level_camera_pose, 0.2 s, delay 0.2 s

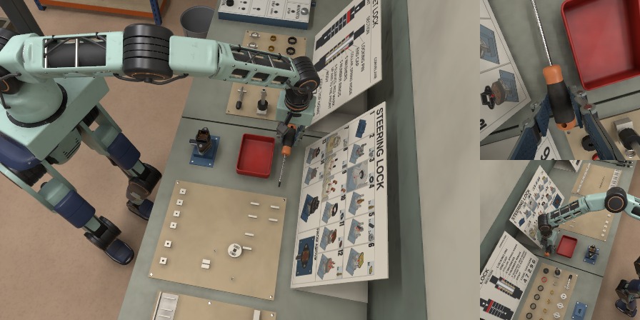R 146 923 588, 1 100 3, -97 0 22, 32. Base. Camera 1768, 0 87 49, 100 0 0
R536731397501600503403500522032 B500500500

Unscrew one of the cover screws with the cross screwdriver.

R521716409504597523402499521027
